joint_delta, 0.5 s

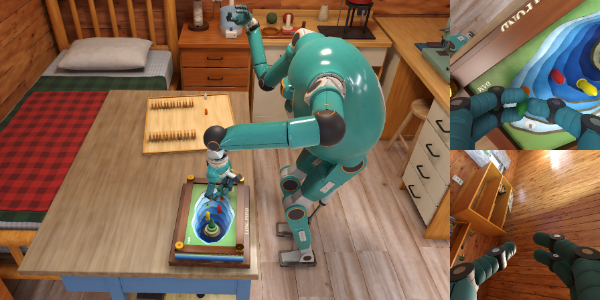R joints 45 24 67 114 -56 83 96, 381 -382 1188, 40 73 56, -88 12 47, 20, tips 0 -20 145, 12 18 147, -12 18 147. L joints 67 109 -55 98 -70 79 62, 411 505 904, -5 -6 -100, 62 78 -8, 1, tips 0 10 129, 12 -7 130, -12 -8 131. Torso joints 415. Base. Camera 375 1360 1765, 2 -78 -62, -100 -3 0

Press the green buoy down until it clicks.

R500500500500500500500501i500500500m500501500 L487496492503495479499499t500498499i500501499m500504498 B500500500
